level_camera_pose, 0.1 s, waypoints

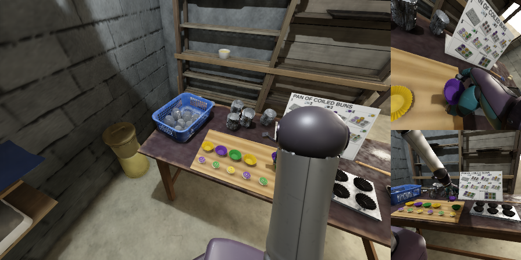R 427 655 453, 0 100 0, 73 0 68, 59, tips 15 9 124, 24 84 125, 6 83 125, -10 40 64, -21 40 58. Camera 744, 0 70 71, 100 0 0
R607664363500600500573500568059t500500500i500500500m500500500r500500500l500500500

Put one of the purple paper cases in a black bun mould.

R634663362500600500586500552057t500502500i500499500
